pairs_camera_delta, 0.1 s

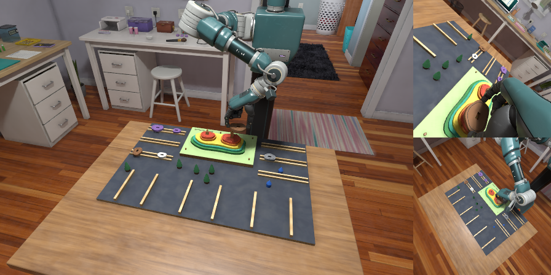R 114 -46 939, 0 81 59, -99 -7 10, 36, tips 15 12 125, 15 83 126, 6 44 67, -10 41 60, -22 41 55. Camera 667, 0 -80 -60

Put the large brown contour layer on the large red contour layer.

position x=-13 y=-7 z=+14 rotation rx=+0.3 ry=-0.1 rz=+0.0 grip=-15 thumb thumb_x=+0 thumb_y=+5 thumb_z=+0 index index_x=+0 index_y=-5 index_z=+0 middle middle_x=+0 middle_y=+0 middle_z=+0 ring ring_x=+0 ring_y=+0 ring_z=+0 little little_x=+0 little_y=+0 little_z=+0
